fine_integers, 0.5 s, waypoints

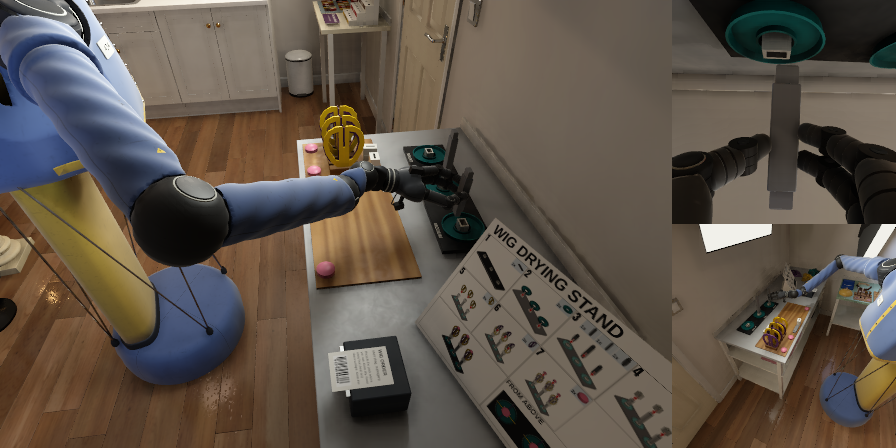R 906 -557 950, 93 -25 -26, 27 96 4, 24, tips 0 -24 176, 15 22 178, -15 23 177. Base. Camera 336 -1175 1556, 25 69 -68, 93 -36 -2
90637,-55719,95010,2768,18146,-1554,2384,0,-2378,17574,1517,2242,17760,-1517,2270,17734,0,0,0

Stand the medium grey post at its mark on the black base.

91961,-57043,93802,2650,17902,-1919,897,0,-155,16643,1517,464,17059,-1517,491,17112,7,7,6
